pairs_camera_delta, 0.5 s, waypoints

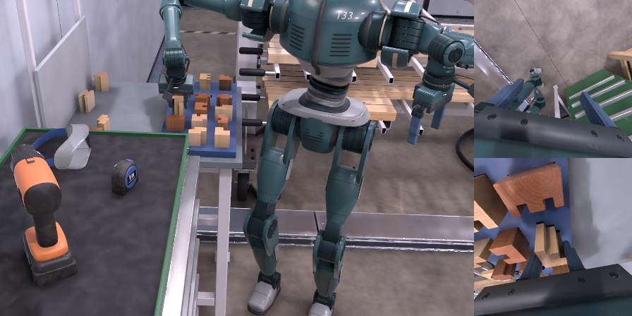R -196 -182 1744, -4 55 83, -100 -3 -2, 40. L 463 -66 1289, -5 85 52, -70 34 -62, 110. Base. Camera 825, 4 -85 -52

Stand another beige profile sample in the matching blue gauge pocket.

R: position x=+1 y=+6 z=+3 grip=-5 | L: position x=+0 y=+0 z=+0 | base forward=+0 left=+0 turn_left=+0.0
